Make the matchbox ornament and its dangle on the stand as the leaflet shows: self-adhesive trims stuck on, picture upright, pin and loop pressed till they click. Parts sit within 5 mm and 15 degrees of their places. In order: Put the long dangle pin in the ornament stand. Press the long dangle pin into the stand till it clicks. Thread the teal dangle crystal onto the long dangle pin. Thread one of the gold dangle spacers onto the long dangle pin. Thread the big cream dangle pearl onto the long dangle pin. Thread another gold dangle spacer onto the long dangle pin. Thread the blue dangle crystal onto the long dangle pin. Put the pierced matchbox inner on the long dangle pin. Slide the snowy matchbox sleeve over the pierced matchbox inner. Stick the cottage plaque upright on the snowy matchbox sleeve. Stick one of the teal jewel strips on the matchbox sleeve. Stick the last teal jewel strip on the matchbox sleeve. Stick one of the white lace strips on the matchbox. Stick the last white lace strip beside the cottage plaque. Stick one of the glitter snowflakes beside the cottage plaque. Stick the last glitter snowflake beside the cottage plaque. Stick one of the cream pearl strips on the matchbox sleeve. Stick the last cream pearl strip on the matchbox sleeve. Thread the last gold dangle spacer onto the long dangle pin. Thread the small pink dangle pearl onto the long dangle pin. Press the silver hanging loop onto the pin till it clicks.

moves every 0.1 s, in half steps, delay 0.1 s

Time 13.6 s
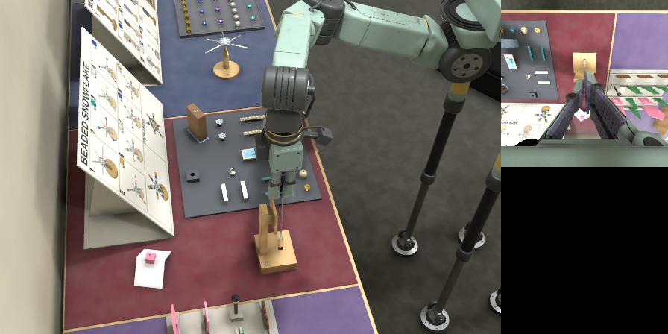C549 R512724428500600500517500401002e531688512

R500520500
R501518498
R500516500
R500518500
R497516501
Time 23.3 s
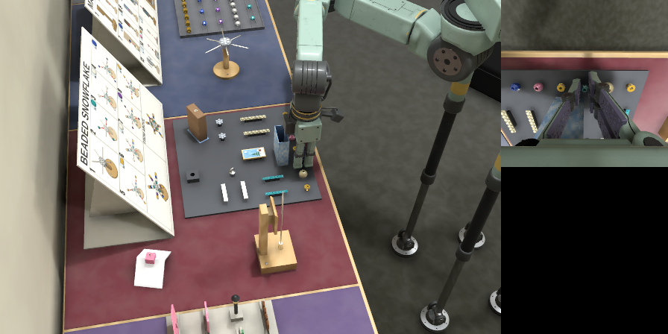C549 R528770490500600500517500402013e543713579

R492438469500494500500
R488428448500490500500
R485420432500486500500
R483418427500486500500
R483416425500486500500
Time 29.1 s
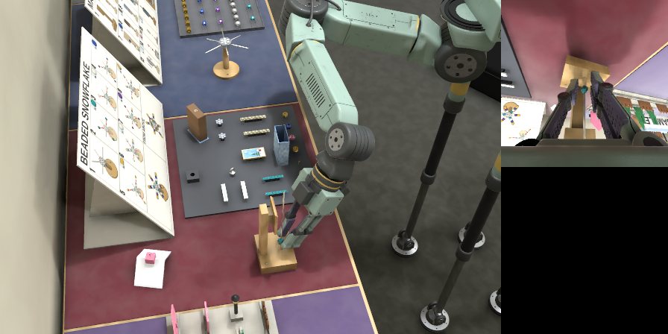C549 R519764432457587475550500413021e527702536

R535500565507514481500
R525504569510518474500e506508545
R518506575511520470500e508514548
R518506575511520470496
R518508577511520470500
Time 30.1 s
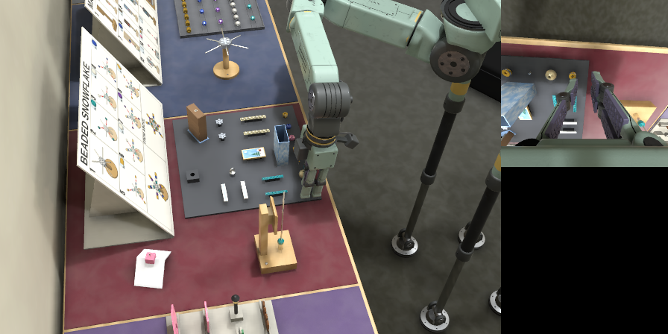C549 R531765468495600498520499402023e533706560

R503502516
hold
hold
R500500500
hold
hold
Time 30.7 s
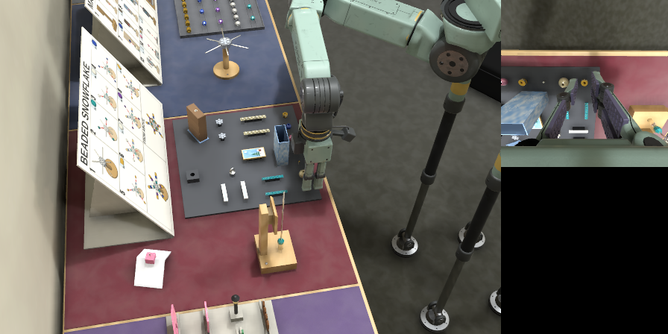C549 R532766471500600500517500402023e534706561

hold
R500508500
R499518502
R499524502
R500524500
R501516498
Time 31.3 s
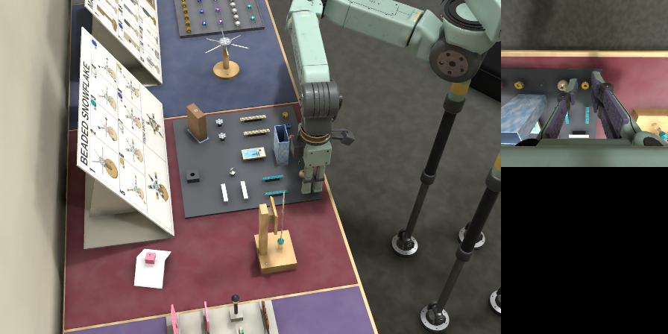C549 R531770471500600500517500402023e533708561

R502510501
hold
R500502500
hold
R500500500501500498488
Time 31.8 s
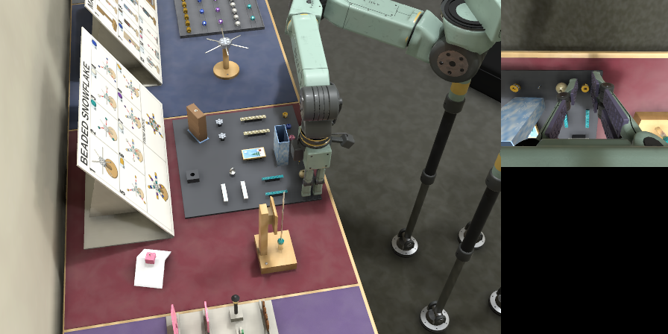C549 R531771471500600500517500402023e533709561

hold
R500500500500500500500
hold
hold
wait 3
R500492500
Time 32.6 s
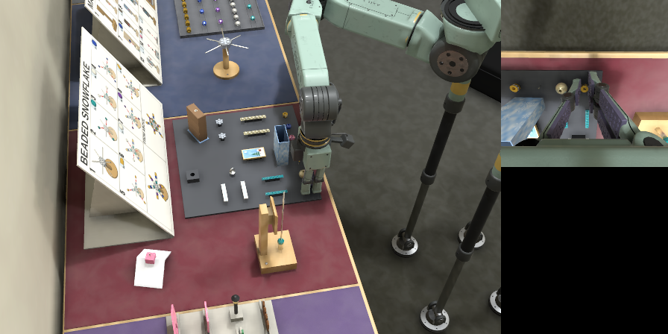C549 R532771471500600500517500402012e533709561

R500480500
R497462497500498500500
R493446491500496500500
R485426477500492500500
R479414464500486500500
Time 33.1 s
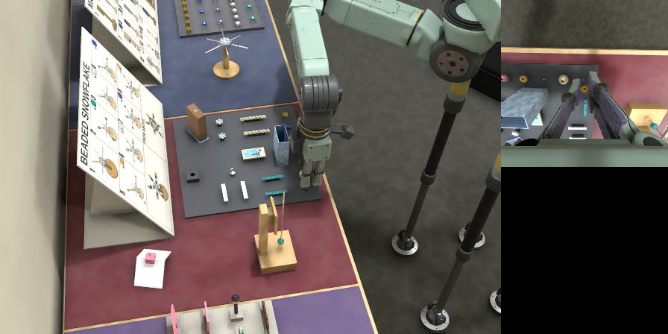C549 R530760469500600500520500402012e533704559

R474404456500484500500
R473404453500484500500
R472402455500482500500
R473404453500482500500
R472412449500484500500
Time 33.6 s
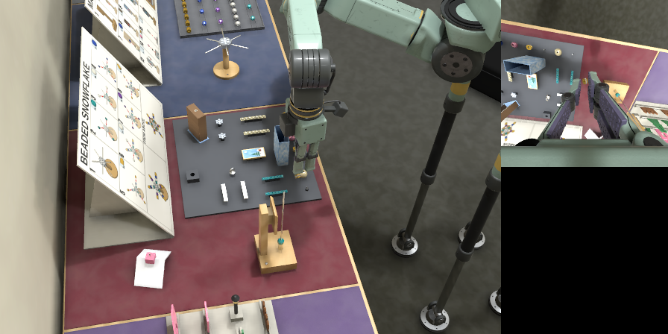C549 R523735457501600500535499406011e531693545

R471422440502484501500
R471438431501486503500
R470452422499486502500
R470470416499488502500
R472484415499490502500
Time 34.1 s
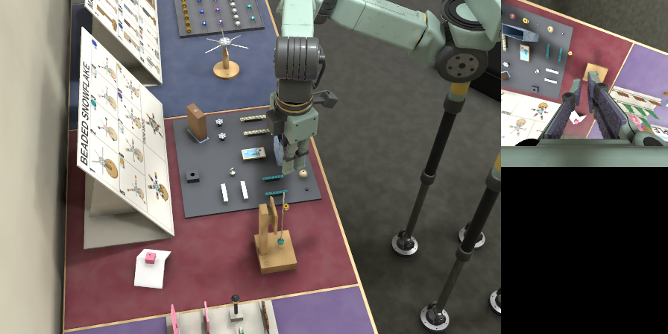C549 R516719439501600500547500412011e531686523

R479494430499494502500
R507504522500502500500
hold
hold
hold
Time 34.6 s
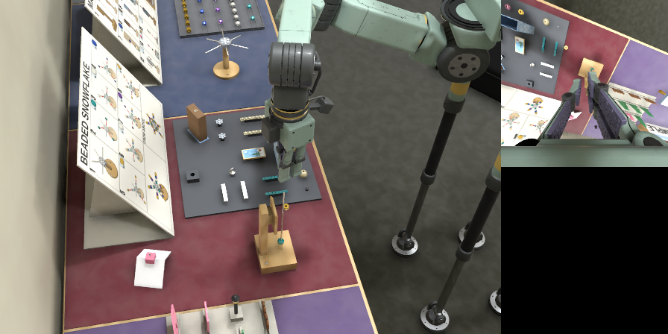C549 R515718437501600500548500412011e531686521

hold
R499498504500506500529
R499496508500514500500
R501494509497524501500
R499494513497530501500
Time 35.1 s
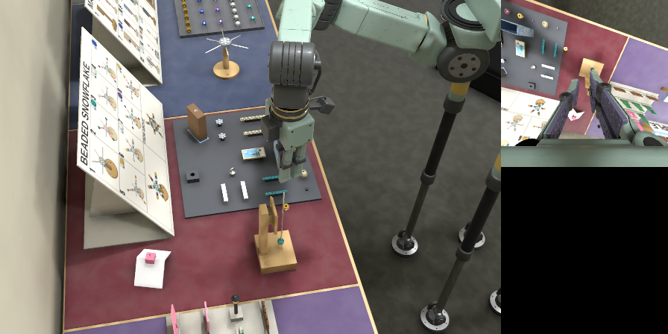C549 R515718438501600500540499408025e532685522

R501496515497536501500
R501504515497538501500
R501514515497538501500
R501524515497538501500
R501532515497538501500
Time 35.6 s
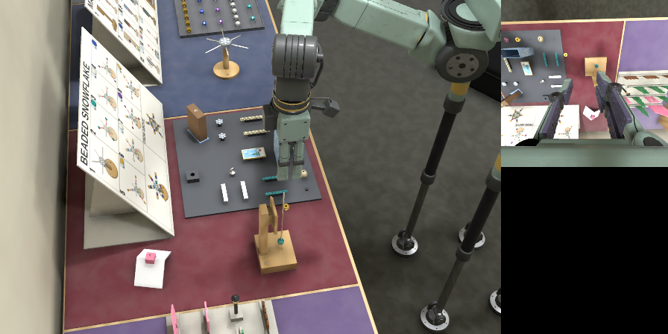C549 R515720442499600497507497400040e532684529

R501540515497536501500
R501546515497536501500
R501548515496538500500
R501548515496538500500
R503548516497536501500
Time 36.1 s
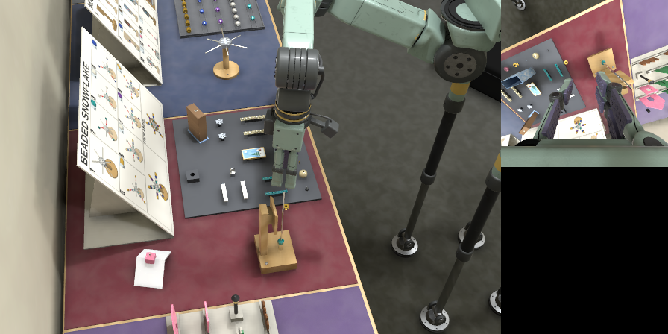C549 R515732446496600495473494404040e532687536

R503546514497536501500
R501548515497538501500
R501548515497536501500
R501548515497536501500
R501548515497536501500
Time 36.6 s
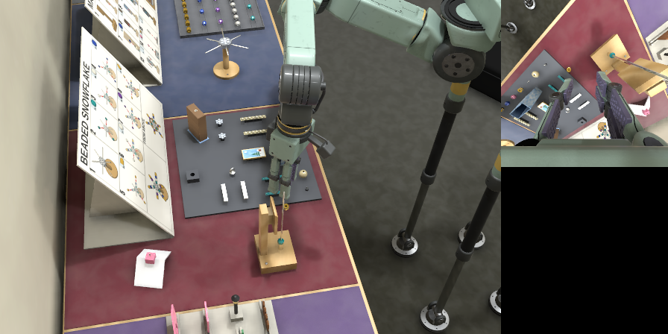C549 R516745449493600495443492418040e532689542

R501548515496536500500
R501548515496538500500
R501546515497536501500
R501548515497538501500
R501548515497536503500
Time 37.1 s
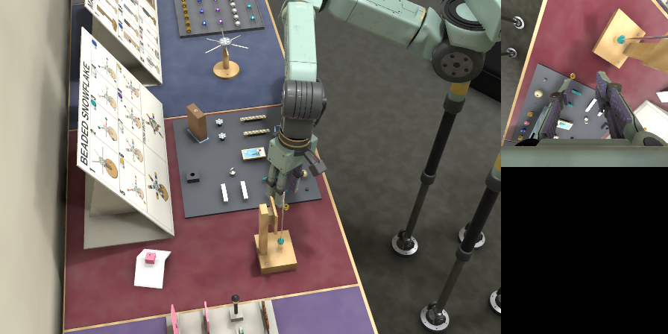C549 R516757453490599495419489442040e532692546

R501544513497534503500
R501540513497532501500
R502532511498526499500
R500520506498516499500
hold
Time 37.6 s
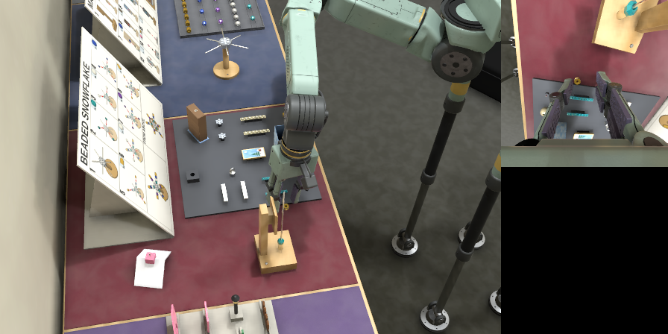C549 R516767456488599495407487464040e532694548

R500502500
hold
hold
R500500500
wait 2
R500504500
R500510500
R500518500500498500500
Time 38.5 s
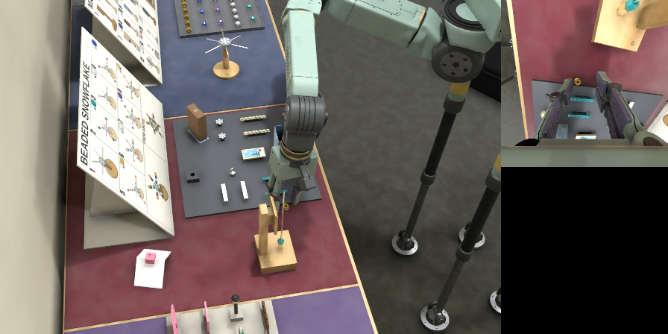C549 R516767456488599495407487465040e532694548

R501522498
R501520498500498500500
R498516499500498500500
R494508498500494500500
R493502497500488500500
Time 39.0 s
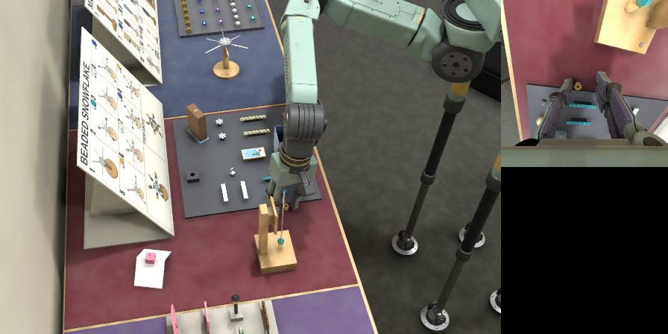C549 R516772456488599495408487463040e531697548

R491500495500482500500
R492500493500476500500
R492500493500474500500
R496500494499476502500
R498500495499482502500
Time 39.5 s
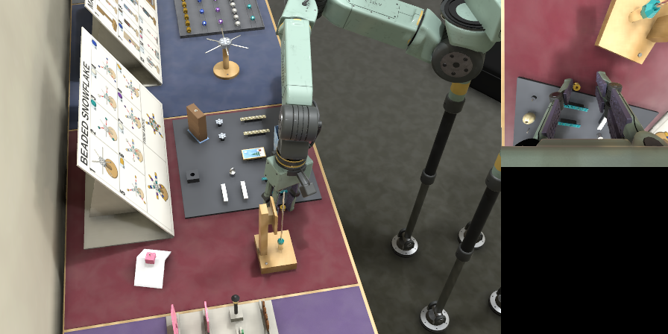C549 R514772455489599493417488446040e530699548

R497500497500490500500
hold
R500500500500498500500
hold
R500500500
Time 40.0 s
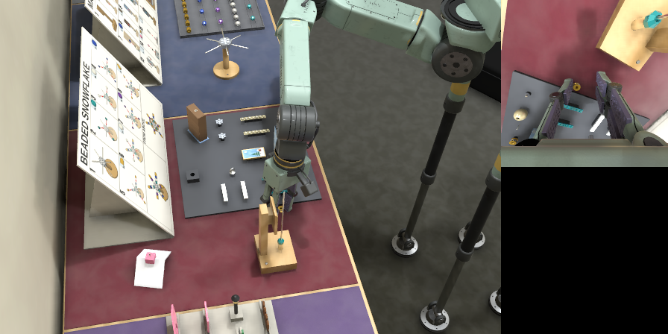C549 R514772454490599492421487440040e530699548

hold
hold
R500502500503500497500
R498502499505500493500
R499504497508500490500
R498504499509500486500
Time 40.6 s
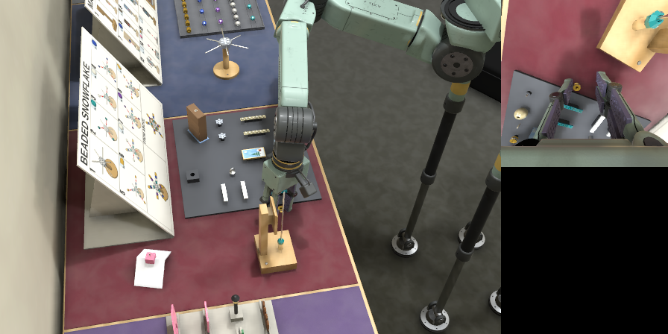C549 R513773454494600496420492440040e529700545

R498504499509500488500
R498504499505500491500
hold
hold
hold
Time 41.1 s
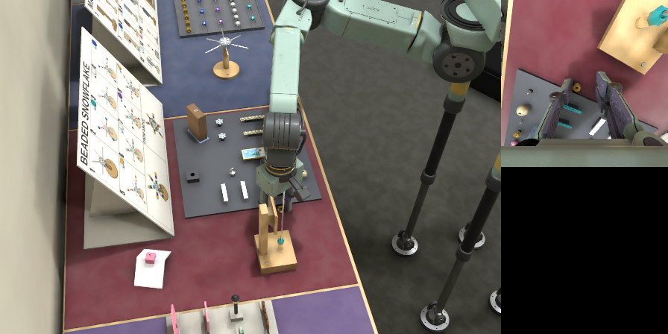C549 R513773454500600500420500440040e528701542

R500500500500500500490
R500500500500500500470
hold
hold
hold
hold
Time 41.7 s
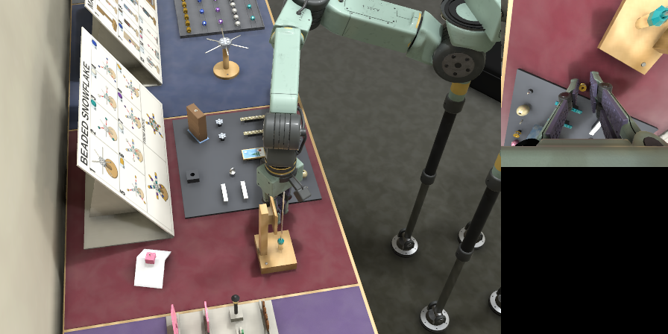C549 R513773454500600500420500440012e529701542

hold
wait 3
R500494500
R501484498
R501468498500494500500
R503454497500486500500
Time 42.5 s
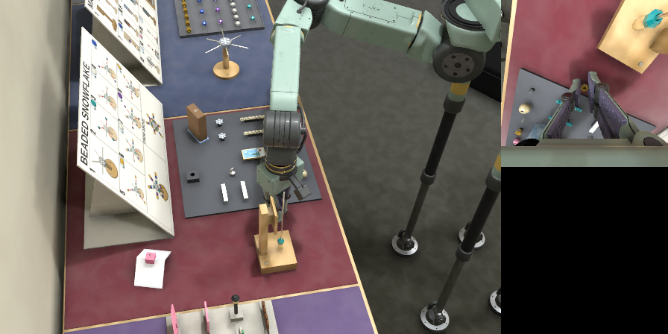C549 R513770453500600500421500439012e529699542

R505446498500474500500
R506446496500466500500
R506444496502462501500
R507444494502464501500
R507444494501464498500
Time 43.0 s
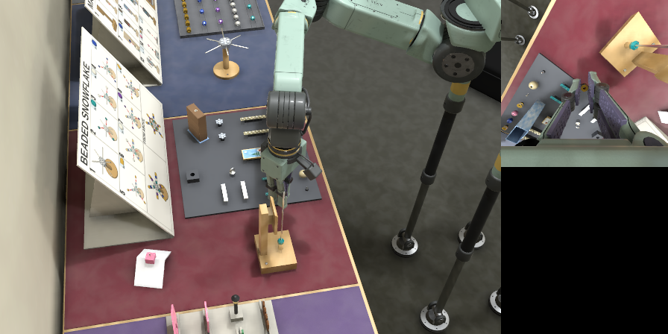C549 R515756452499600500442500419012e530694541

R508444495501462498500
R506444496500462500500
R506444496500464500500
R506444496500464500500
R506446496500462500500
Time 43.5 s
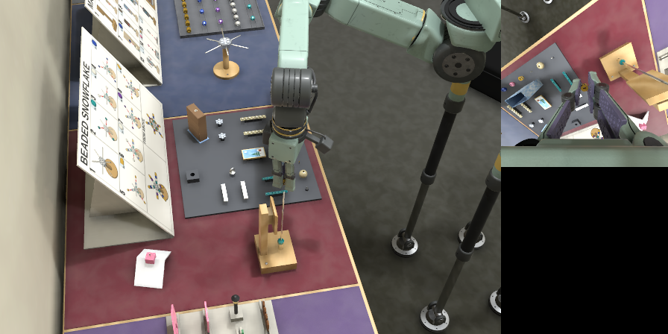C549 R516741451500600500472500404012e531690540

R507444494500462500500
R507444494500464500500
R507446494502464501500
R505448491502464501500
R501454481500464500500
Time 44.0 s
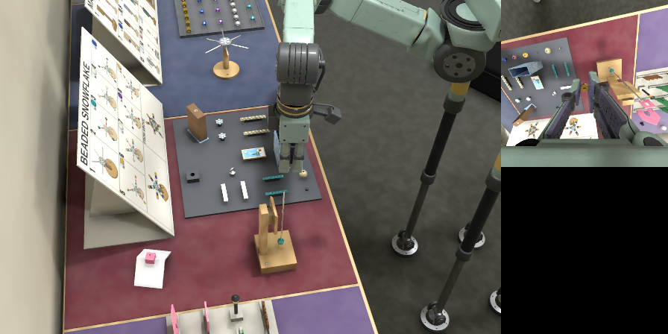C549 R518726450500600500506500400012e532686536

R494460470501462498500
R489468455501464498500
R486476441500464500500
R481486431499466502500
R479492426499466502500
